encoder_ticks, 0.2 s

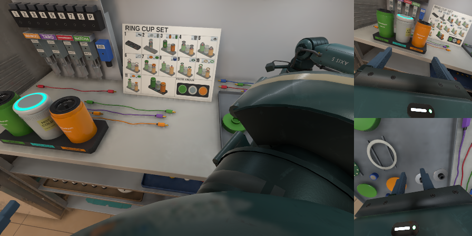R joints 91 125 -99 88 -90 82 -71, 116 -687 71, 0 1 -100, 56 -83 0, 37. L joints 48 72 -81 129 -54 -13 -62, 433 129 128, 66 -73 -18, -74 -67 0, 105. Torso joints 403. Base. Head -48 46. Camera 83 -60 482, 47 -52 -72, -74 -67 0
3079,3468,923,3050,1027,2979,1245,37,2595,2872,1130,3513,1429,1905,1338,105,403,0,0,2048,1505,2568

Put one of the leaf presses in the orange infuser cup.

3078,3456,913,2936,1043,2967,1142,37,2606,2875,1124,3517,1444,1905,1329,105,400,0,0,2048,1506,2568
